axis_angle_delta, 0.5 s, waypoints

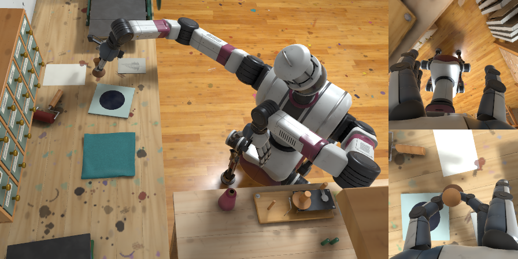R 548 -777 105, 29 -41 -87, -81 -59 1, 16, tips 0 -19 144, 23 87 141, 0 15 146, -23 84 142. L 457 -50 106, 0 0 -100, 0 -100 0, 126, tips 0 76 145, 23 -74 147, 0 -74 147, -23 -74 147. Camera 1161 106 1189, -48 -28 -83, -62 78 10

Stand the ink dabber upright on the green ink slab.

right position: 3.9 10.1 -0.1; rotation: 0.79 0.59 0.18 0.4; gripper: 0.2; thumb: 0.0 1.3 -0.5; index: 0.0 0.1 -0.1; middle: 0.0 -1.8 -0.8; ring: 0.0 -0.6 0.3
left position: 0.1 0.0 -0.1; rotation: -0.53 0.65 0.55 0.1
